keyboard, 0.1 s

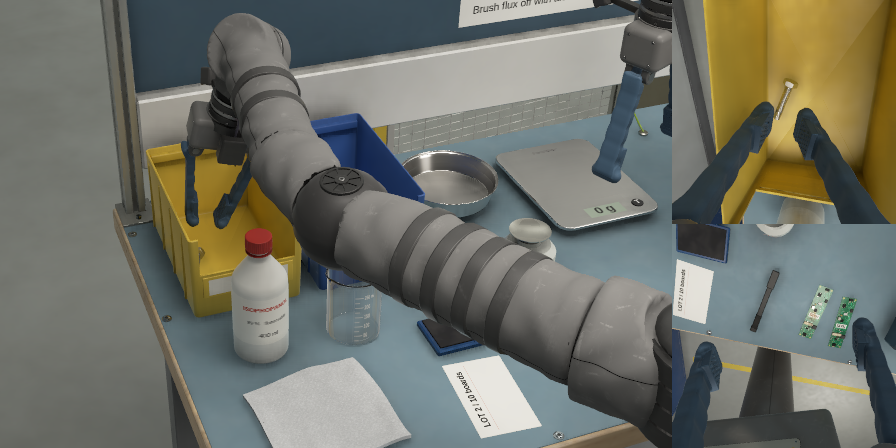R 364 654 1109, 0 100 0, 72 0 69, 124. L -155 831 1222, -25 97 6, 95 23 22, 21. Camera 925, 1 57 82, 100 -2 0

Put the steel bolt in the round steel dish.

L> a2 f9
